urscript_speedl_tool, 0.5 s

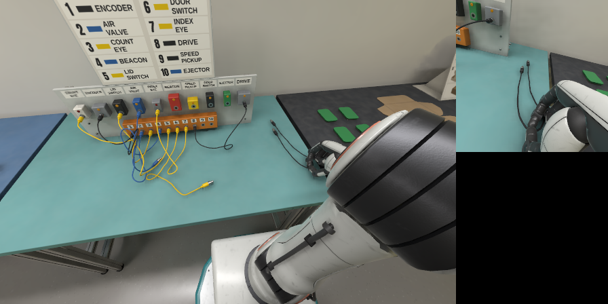R 335 562 404, -37 93 2, 1 -2 100, 0, tips 25 57 155, 27 74 158, 10 64 89, -14 61 79, -31 59 72. Base. Head -8 49. Camera 1410, 0 75 66, 100 0 0

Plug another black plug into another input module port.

speedl(in_tool([-0.006, -0.129, -0.004, 0.02, 0.01, -0.04]), a=5)
rq_move(255)
set_thumb([0.000, 0.000, 0.000])
set_index([0.000, 0.000, 0.000])
set_middle([0.000, 0.000, 0.000])
set_ring([0.000, 0.000, 0.000])
set_little([0.000, 0.000, 0.000])
set_base([0.000, 0.000, 0.000])
set_head([0.00, 0.00])
